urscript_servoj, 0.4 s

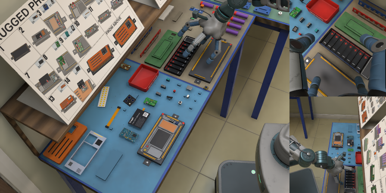R joints 119 -67 24 93 -40 40 103, 400 -395 87, 53 12 -84, -43 -81 -39, 139, tips 0 -80 159, 78 0 158, 0 78 159, -78 0 158. Torso joints 483. Base. Camera 434 551 1061, 12 -58 -81, -99 -10 -8
servoj([2.0766, -1.1703, 0.4249, 1.6179, -0.7009, 0.6985, 1.8039])
rq_move(34)
set_thumb([0.000, -0.080, 0.159])
set_index([0.078, 0.000, 0.158])
set_middle([0.000, 0.078, 0.159])
set_ring([-0.078, 0.000, 0.158])
set_torso([0.483])
set_base([0.000, 0.000, 0.0000])

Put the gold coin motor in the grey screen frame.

servoj([2.0613, -1.0128, 0.5277, 1.4480, -0.6104, 0.6782, 1.9388])
rq_move(0)
set_thumb([0.000, -0.093, 0.158])
set_index([0.093, 0.000, 0.157])
set_middle([0.000, 0.093, 0.158])
set_ring([-0.093, 0.000, 0.157])
set_base([0.000, 0.000, -0.0001])
